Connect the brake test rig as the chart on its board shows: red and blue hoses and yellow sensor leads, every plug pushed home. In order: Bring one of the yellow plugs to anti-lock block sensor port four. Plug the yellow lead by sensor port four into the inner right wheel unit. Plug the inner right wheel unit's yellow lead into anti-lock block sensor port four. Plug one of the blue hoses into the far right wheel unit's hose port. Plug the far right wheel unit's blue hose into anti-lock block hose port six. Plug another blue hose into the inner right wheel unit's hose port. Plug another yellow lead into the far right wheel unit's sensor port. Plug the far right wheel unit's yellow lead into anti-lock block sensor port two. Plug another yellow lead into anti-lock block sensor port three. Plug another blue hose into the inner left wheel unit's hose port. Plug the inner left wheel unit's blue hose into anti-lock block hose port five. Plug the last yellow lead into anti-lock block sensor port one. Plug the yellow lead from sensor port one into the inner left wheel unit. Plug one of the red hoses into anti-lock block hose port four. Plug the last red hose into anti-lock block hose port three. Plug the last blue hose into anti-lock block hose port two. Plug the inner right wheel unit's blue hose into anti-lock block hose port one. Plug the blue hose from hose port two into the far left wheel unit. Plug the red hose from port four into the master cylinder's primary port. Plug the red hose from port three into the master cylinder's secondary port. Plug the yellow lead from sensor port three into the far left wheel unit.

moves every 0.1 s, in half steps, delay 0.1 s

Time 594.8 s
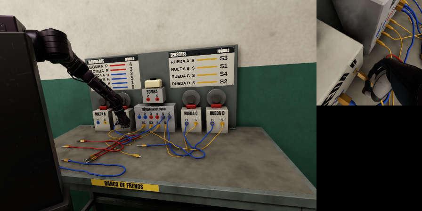C513 R438593522456580541582554483000t515529591i516546592m506537552r492536547l482536542e396496489

Rt502508496i501493497
R499498498t502509495i501492496
hold
hold
R499500498
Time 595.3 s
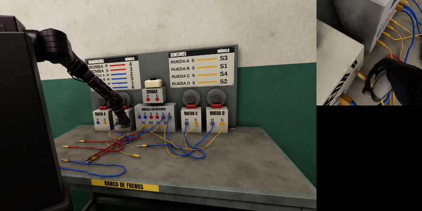C513 R438593523456580541582554483000t515529590i516546592m506537552r492536547l482536542e396496489

hold
hold
R499498498502502499500t501507497i501494497
R499496498504502498500t501506497i501495497
R500496500504504498500
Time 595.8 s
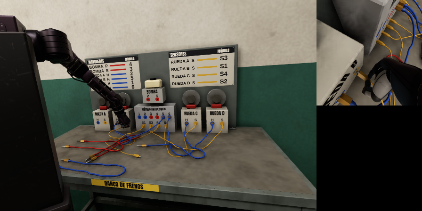C513 R438593523457580542583554483000t515529591i516546592m506537552r492536547l482536542e396496489

R500496500504504498500
R500494500504504498500t502507497i501494497
R500494500506504498500t502508496i501493496
R501494502t502510495i501492495
R501496502504504498500t502511494i502490494
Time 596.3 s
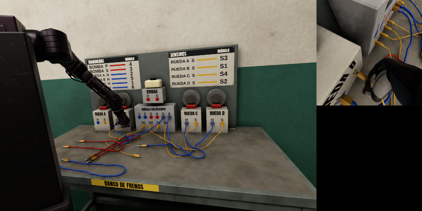C513 R438592523459579546583553482000t514529590i516546592m506537552r492536547l482536542e394496488

Rt503512493
R499496503t503513493i503488493
Ri502488492
hold
hold
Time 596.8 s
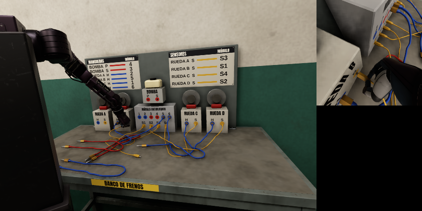C513 R438592523461579548583553481000t514529590i516546592m506537552r492536547l482536542e394496488

R500498504t503515492i503486491
R499496509t503515491i503486490
hold
hold
hold
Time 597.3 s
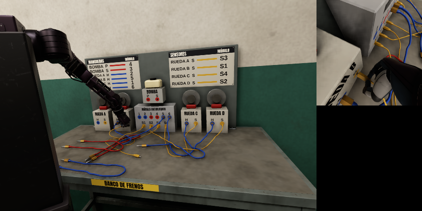C513 R438591523461579548583553481000t514529590i515546592m506537552r492536547l482536542e394496488

hold
hold
R499498509
R500498511
hold
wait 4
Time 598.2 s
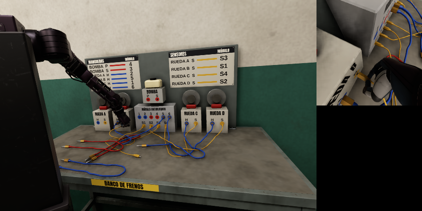C513 R438591524461579548583553481000t514529590i515546592m506537552r492536547l482536542e394496488

R500498511
R500496511
R500496511
hold
hold
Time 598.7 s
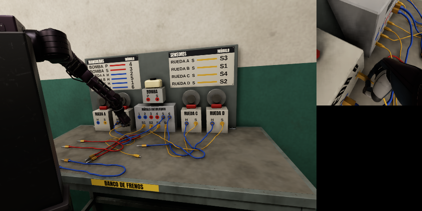C513 R438591524461579547583553481000t514529590i515546592m506537552r492536547l482536542e395496489

hold
hold
R499496509
R500496511
hold
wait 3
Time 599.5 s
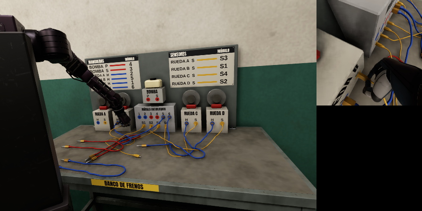C513 R439591524460579547583553481000t514529590i515546592m506537552r492536547l482536542e395495489

hold
R499498509
R498498505
R497498503
R496498500
R495498498
hold
R496498495
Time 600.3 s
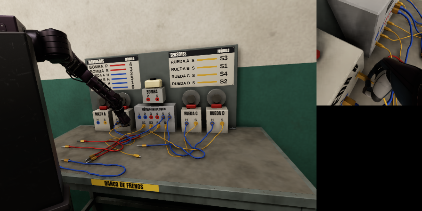C513 R438591524461579548583553481000t515529590i515546592m506537552r492536547l482536542e394495488

hold
R496498495
hold
R498498494
hold
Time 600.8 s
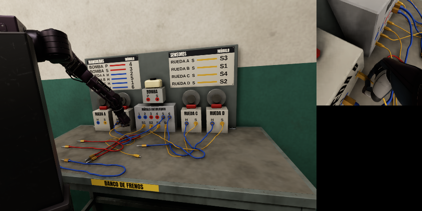C513 R438591524460578548583553481000t515529590i515546592m506537552r492536547l482536542e394495488

hold
R498498496t501508496i501492495
Rt499500500i500499500
Rt500498500i500502500
Rt500495500i500504500
Rt500491500i499510499m500499502r500500501l500499501
Rt499493500i499510499m500500505r500497503l500498504
Rt499498500i499506499m500500506r500498505l500499503
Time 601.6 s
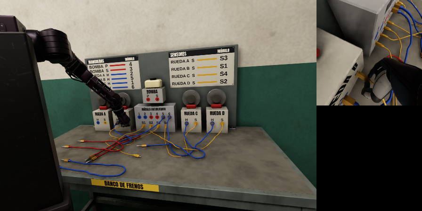C513 R438591524460578548583553481004t515526590i515549592m506537552r492536547l482536542e394495488

Rm499500506r500499503l501499505
Ri500499500m499500505r500500502
R501492493r500500502l500500502
R508480484m500500502l500500501
R509468468501496497500r500500502l500500501
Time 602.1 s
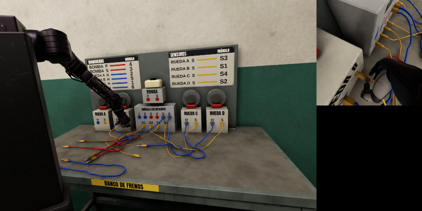C513 R438591524461578548583553481012t514523590i514556591m505537561r492534552l482534548e394495488

R501462454503488490500r500500502
R491460445503482486500m500500501l500500501
R484460440503476481500r500500502
R479464437504474479500l500499501e437506472
R476470436504472477500e444500473
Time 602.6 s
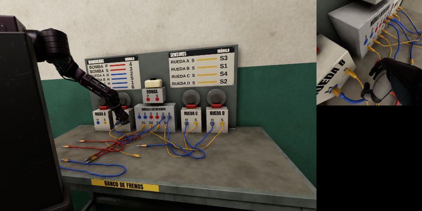C513 R439583514462581545587547490011t514523590i514556591m505537562r492534554l482534549e382495485

R477478443504474477500e451502475
R478484455503474480500e454512471
R482490471502478484500e466514475
R490494485e484508487
R496500495501496497500e497502497
